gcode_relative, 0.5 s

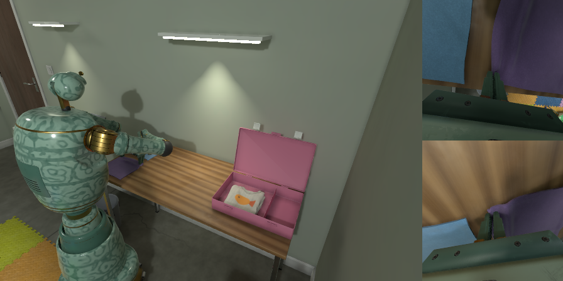R 448 -36 16, -8 23 -97, -100 4 9, 6. L 452 144 17, -9 -22 -97, -100 4 8, 3. Base. Camera -485 -1071 877, 78 42 -47, 48 -88 1

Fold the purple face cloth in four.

T1 G91 G1 X-19.2 Y0.8 Z29.4 A0.1 B-0.1 C0.0 S0.0
T2 G91 G1 X-18.4 Y0.3 Z29.4 A-0.1 B0.3 C0.1 S0.0
